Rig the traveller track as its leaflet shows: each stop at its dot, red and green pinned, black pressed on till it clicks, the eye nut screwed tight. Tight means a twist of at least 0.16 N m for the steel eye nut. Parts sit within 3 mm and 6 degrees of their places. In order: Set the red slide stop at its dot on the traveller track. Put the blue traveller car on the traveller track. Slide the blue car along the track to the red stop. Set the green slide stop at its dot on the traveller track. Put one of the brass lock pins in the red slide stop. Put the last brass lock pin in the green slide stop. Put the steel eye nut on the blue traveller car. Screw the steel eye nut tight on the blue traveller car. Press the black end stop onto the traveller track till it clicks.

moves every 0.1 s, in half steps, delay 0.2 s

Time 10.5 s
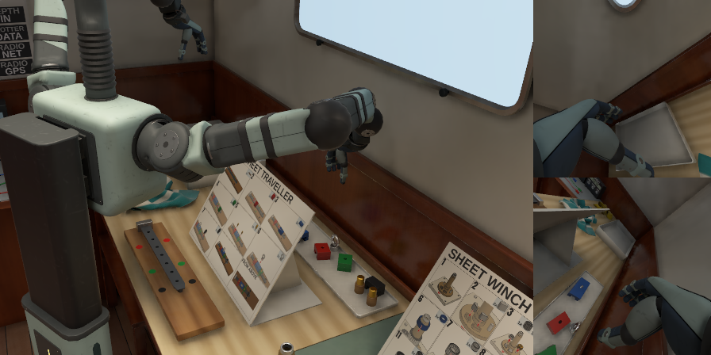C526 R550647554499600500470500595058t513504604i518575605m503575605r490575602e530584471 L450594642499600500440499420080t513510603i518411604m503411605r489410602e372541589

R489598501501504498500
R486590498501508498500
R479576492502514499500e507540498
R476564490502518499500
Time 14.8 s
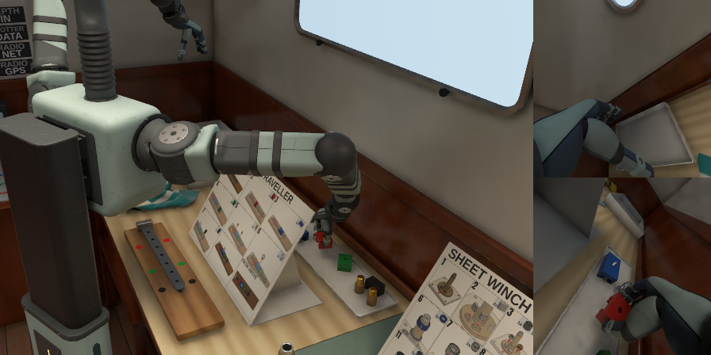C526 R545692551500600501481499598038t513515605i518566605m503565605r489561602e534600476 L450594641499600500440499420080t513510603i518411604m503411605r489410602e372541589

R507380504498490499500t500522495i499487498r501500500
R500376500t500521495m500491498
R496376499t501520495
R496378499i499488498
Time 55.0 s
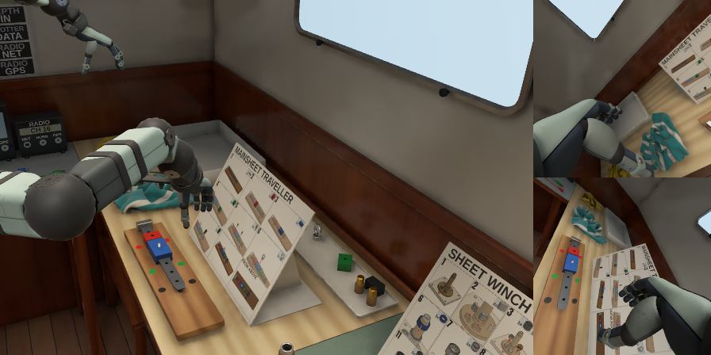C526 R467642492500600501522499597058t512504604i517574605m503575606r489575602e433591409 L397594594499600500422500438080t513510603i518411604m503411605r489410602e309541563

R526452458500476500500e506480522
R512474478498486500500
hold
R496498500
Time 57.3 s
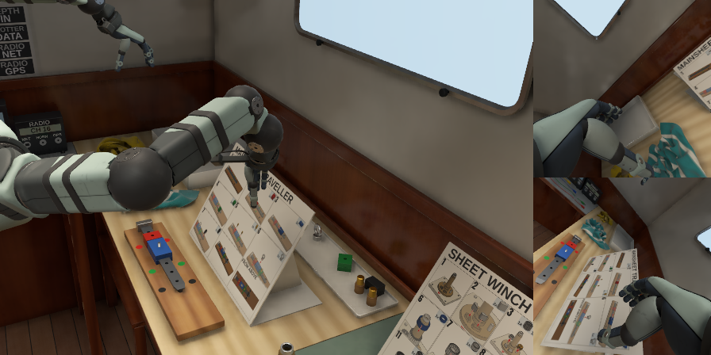C526 R500630495500600501495499600058t512504604i517574605m503575606r489575602e458587422 L418594605499600500425499434080t513510603i518411604m503411605r489410602e329542570

B557479514
B556479514
B555480514
B552481513
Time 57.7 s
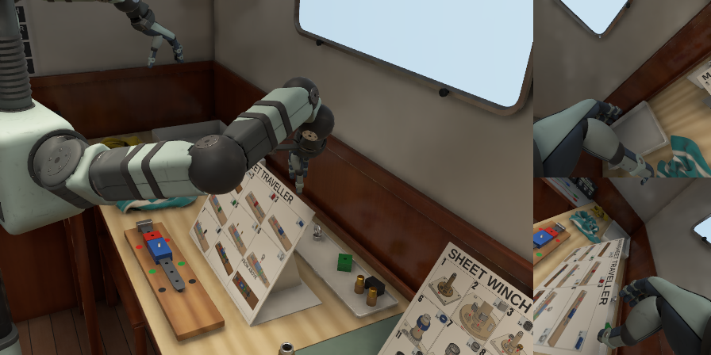C526 R524631510500600501491499600058t512504604i517574605m503575606r489575602e484587435 L437594617499600500427499431080t513510603i518411604m503411605r489410602e349541578

B550482512
B545483511
B540485510
B533487509
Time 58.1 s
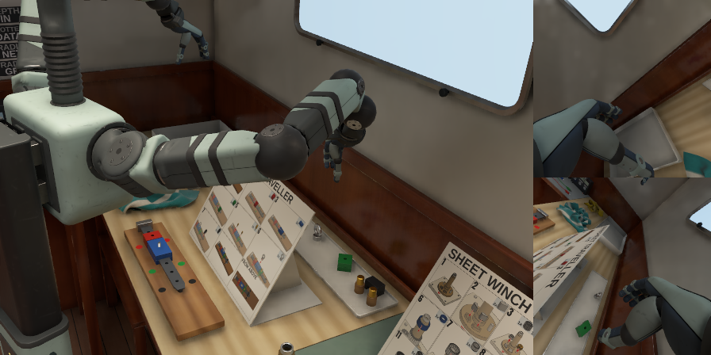C526 R545630525500600501487499599058t512504604i517574605m503575606r489575602e508587449 L453594629499600500430499429080t513510603i518411604m503411605r489410602e367541586

B527490507
R492496497 B520493505
B512496503
hold
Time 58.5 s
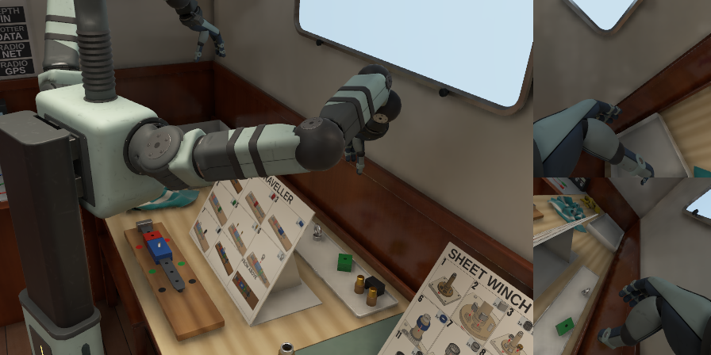C526 R557631535499600501485499599058t512504604i517574605m503575606r489575602e524587458 L464594636499600500432499427080t513510603i518411604m503411605r489410602e379541592

hold
hold
hold
hold
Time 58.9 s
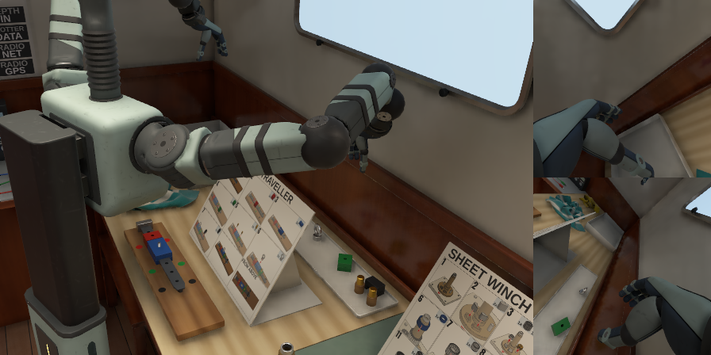C526 R558630536500600501485499599058t512504604i517574605m503575606r489575602e527587460 L464594637499600500432500427080t513510603i518411604m503411605r489410602e381541593

hold
hold
hold
hold
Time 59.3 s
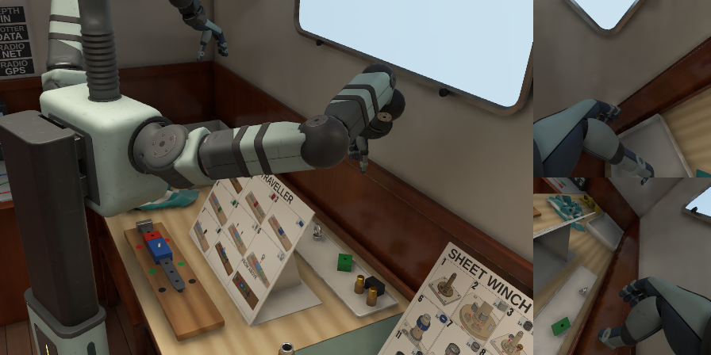C526 R559631536500600501485499599058t512504604i517574605m503575606r489575602e527587461 L465594637499600500432499427080t513510603i518411604m503411605r489410602e382541593

hold
R498502500
R499520504
R499544506
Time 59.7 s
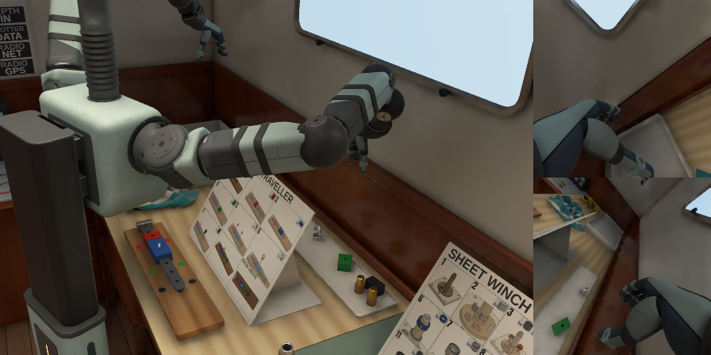C526 R559630536500600501485499599058t512504604i517574605m503575606r489575602e527587460 L464594637499600500432500427080t513510603i518411604m503411605r489410602e382541593

R499572506
R499594506
R499608508500498500500
R499612510
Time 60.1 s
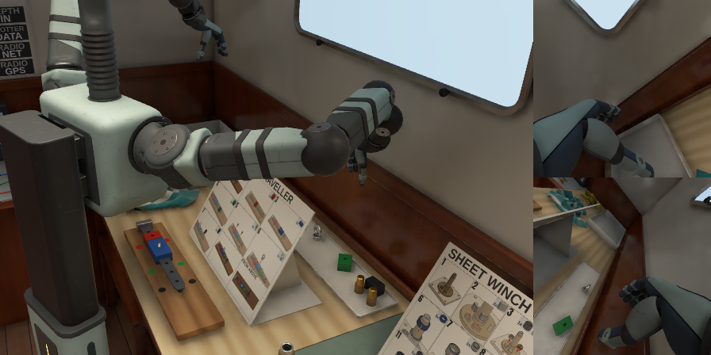C526 R559642537500600500485500599058t512504604i517574605m503575606r489575602e528590460 L464594637499600500432499427080t513510603i518411604m503411605r489410602e382541593

R500610512
R503608509500502498500
R501598506500510498500
R499588504500518498500
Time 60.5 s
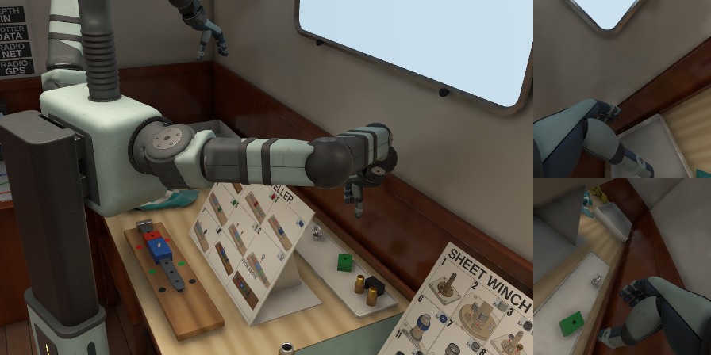C526 R560666539499600500484500599058t512504604i517574605m503575606r489575602e530597462 L464594637499600500432499427080t513510603i518411604m503411605r489410602e382541593

R494576499502528498500
R490566497502536500500e500534488
R488550496500536500500e498530490
R490534497500530498500
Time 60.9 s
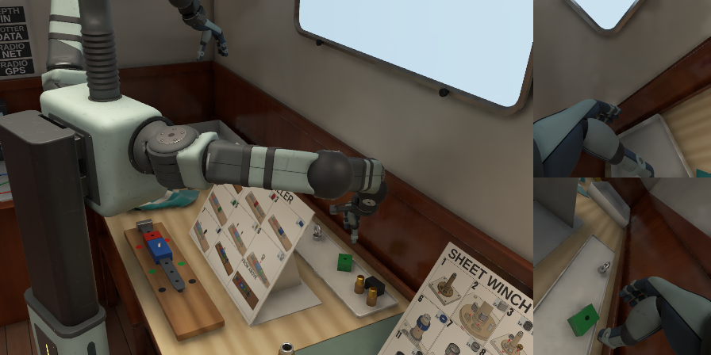C526 R560685540500600500499500600058t512504604i517574605m503575606r489575602e531603463 L464594637499600500432499427080t513510603i518411604m503411605r489410602e382541593

R494516499500518498500
hold
hold
hold
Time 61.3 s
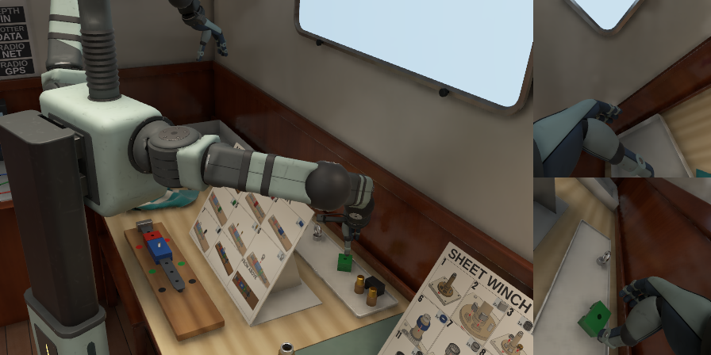C526 R559691539500600500517500598058t512504604i517574605m503575606r489575602e530608461 L464594637499600500432500427080t513510603i518411604m503411605r489410602e382541593

R493524495500502500500
R487546492500504500500
R487552492500504500500
R492544497
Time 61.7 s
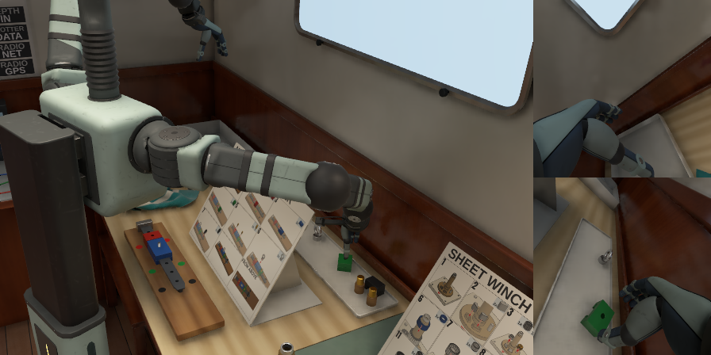C526 R558695539500600500518500598058t512504604i517574605m503575606r489575602e530608461 L464594637499600500432499427080t513510603i518411604m503411605r489410602e382541593

R496530499
R496512499
hold
R496498499
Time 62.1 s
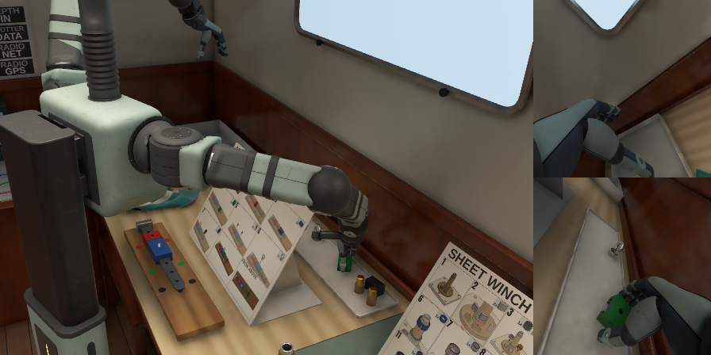C526 R557703538500600500520500598058t512504604i517574605m503575606r489575602e531612463 L465594637499600500432499427080t513510603i518411604m503411605r489410602e382541593

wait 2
Rt500503500i500497500m500498499r500498500
Rt500506500i500493500m500495499r500495500
Rt500509500i500490500m500492499r500492500
Rt500511500i500489500m500490500r500490500
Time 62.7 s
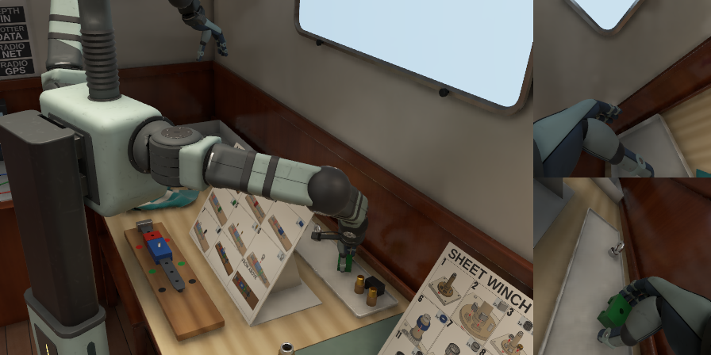C526 R557703538500600500520500598057t512505604i517574605m503575606r489575602e531612463 L464594637499600500432500427080t513510603i518411604m503411605r489410602e382541593

R498498500t500505500i500495500m500490500r500495500
Rt500498500i500501500m500496500r500495500
Rt501507499i500496500m501500500r500499500
Rt502524495i500488498m500497499r500497499
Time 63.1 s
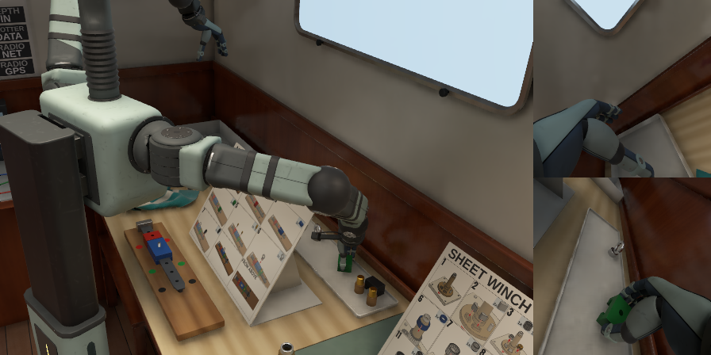C526 R557703538500600500520500598041t512512605i517565605m503565605r489566602e531612463 L464594637499600500432499427080t513510603i518411604m503411605r489410602e382541593

Rt503538488i500479495m500492498r501495499
Rt503540486i499478494m500490497r501494499
Rt503540485i499475493m500487497
hold
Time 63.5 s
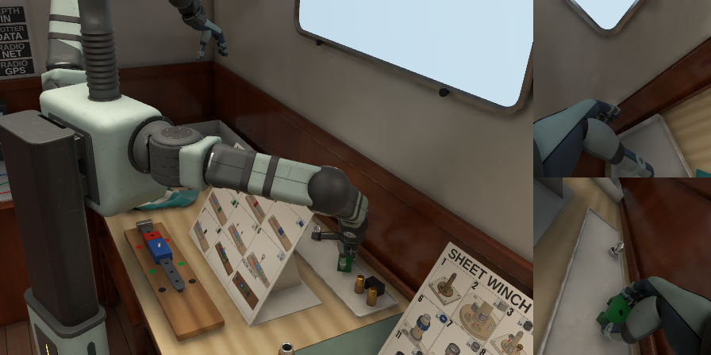C526 R557703538500600500520500598039t513513604i518564605m503565605r489565602e531612463 L464594637499600500432499427080t513510603i518411604m503411605r489410602e382541593

R496494499t503538486i500476493m501488497r500494499
R496478499t502535488i500479494m501490497
R498454500500496498500t501530491i500482496m501492498r500495499
R502426502500478498500t500526493i500484497m500493498r500496500
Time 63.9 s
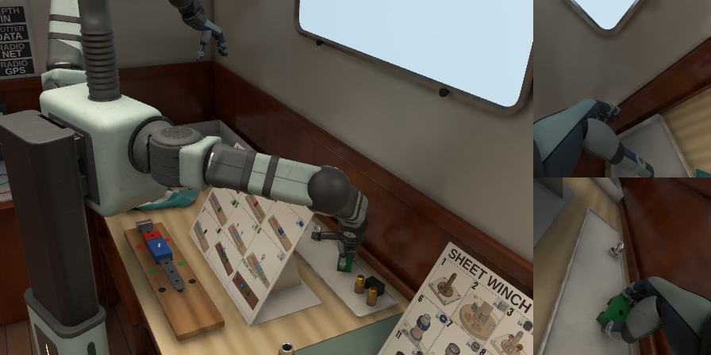C526 R557703538500600500520500598038t513514605i517564605m503564605r490564602e531612463 L464594637499600500432499427080t513510603i518411604m503411605r489410602e382541593

R505406505500458500500t500523494i500486497m500494498
R507394505500452500500t500521495i500487498m500494499r501497500
R507388505500458500500t499520496
R506382503500474502500t500522495i500486497r501496499e499462504
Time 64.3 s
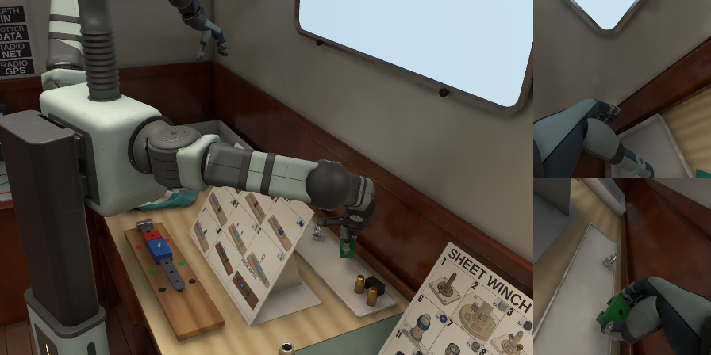C526 R558689538500600500504500600039t513513605i517564605m503565605r489565602e530606461 L464594637499600500432500427080t513510603i518411604m503411605r489410602e382541593

R502378500500488502500t500525494i500484497m501493498e496464499
R498374498t501527493r500496499e495464503
R498372500498498500500t501530492i500483496m500492498
R498374500t501531491i499482496m500492498
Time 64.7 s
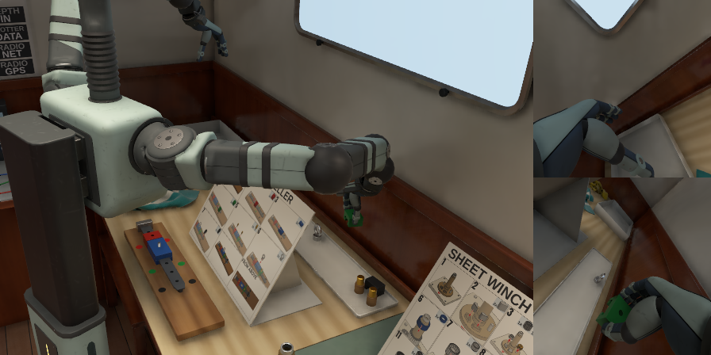C526 R559666539500600501484499599039t513513604i518564605m503564605r490564602e529599461 L465594637499600500432499427080t513510603i518411604m503411605r489410602e382542593

R498382500
R496402499
R496426501500500500500t502530492i500483496
R496460501
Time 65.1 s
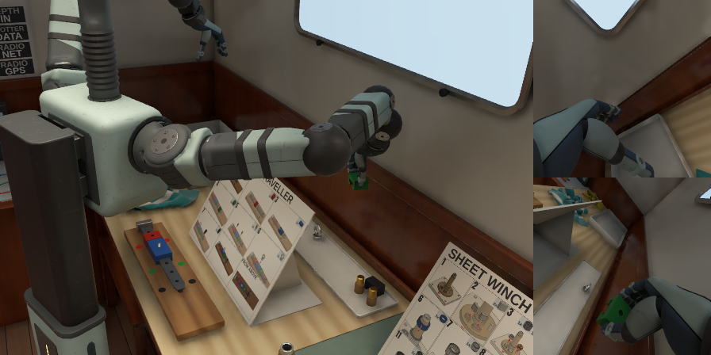C526 R560640539500600500483500599038t512513604i517564605m503564605r490565602e528589462 L464594637499600500432499427080t513510603i518411604m503411605r489410602e382541593

Rt501528492i500484496m500493498
Rt501527493
Rt501526493i500485496
R496498501t501526494i500486497
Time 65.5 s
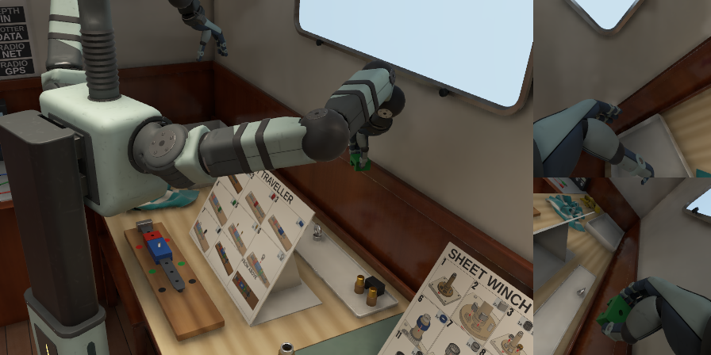C526 R559630539500600500483500599039t512513604i518564605m503564605r489565602e527585463 L464594637499600500432499427080t513510603i518411604m503411605r489410602e382541593

B495502499
B487505497
B476509494
B467512492
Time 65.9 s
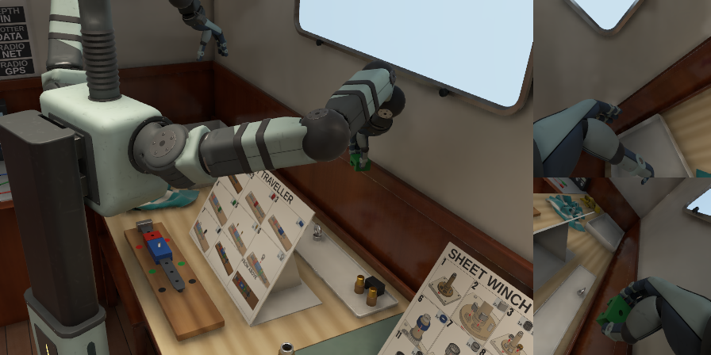C526 R560630539500600500483500599039t512513604i518563605m503564605r489565602e527585463 L465594637499600500432499427080t513510603i518411604m503411605r489410602e381541593

Rt501527493i499485497 B458516491
B451519489
Rt502528492 B446521488
Rt502529492i500484496 B441523486
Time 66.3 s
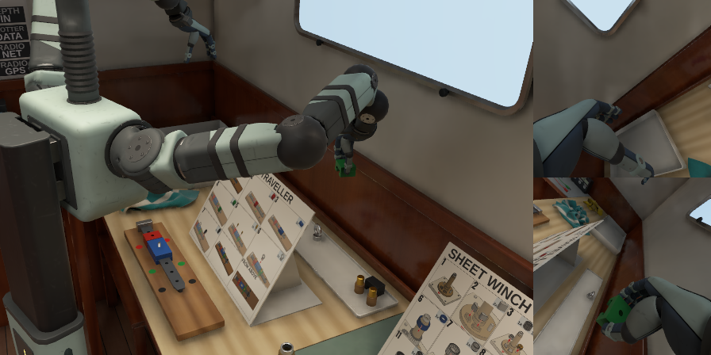C526 R547630529500600500485500599039t512513605i518563605m503564605r489564602e513585454 L454594629499600500430499428080t513510603i518411604m503411605r489410602e369541587

B437525485
B435525485
B436525485
B437524486
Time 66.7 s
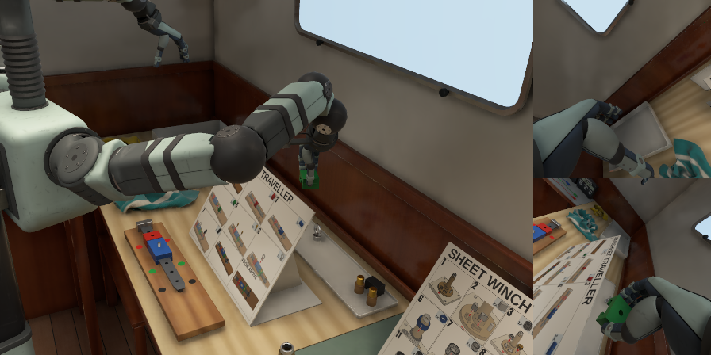C526 R524630513500600500489500599039t513513604i518564605m503564605r489565602e487585439 L435594617499600500428499431080t513510603i518411604m503411605r489410602e349541578

B440523486
B444521487
B451519488
B457517490
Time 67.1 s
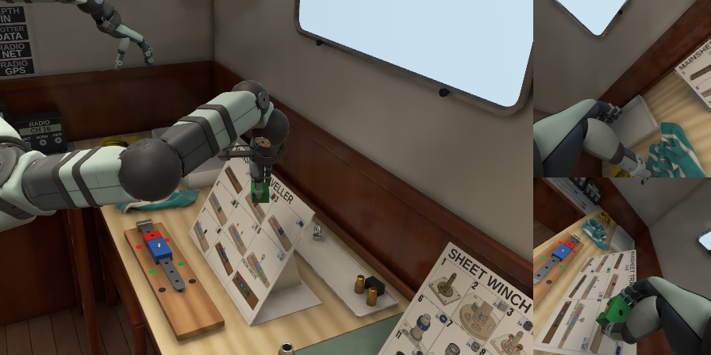C526 R497630495500600500493500600039t513513604i518564605m503564605r489565602e458585424 L413594603499600500425500434080t513510603i518411604m503411605r489410602e326541568

B465514492
B474510494
B484506496
B493502499
